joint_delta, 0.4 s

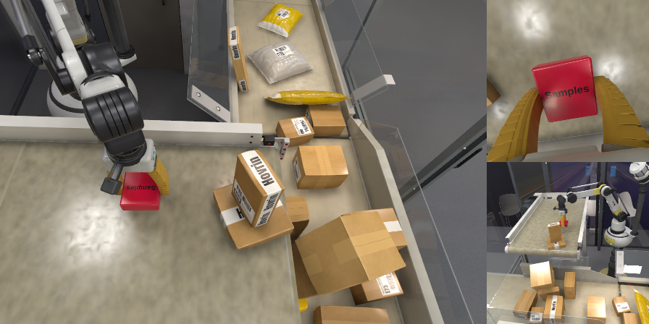R joints 17 33 90 0 90 28, 650 -190 527, -1 1 -100, -71 -71 0, 78. Torso joints 326. Camera 985 -318 1171, -30 45 -84, 73 67 10

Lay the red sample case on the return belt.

R507510549498498494481
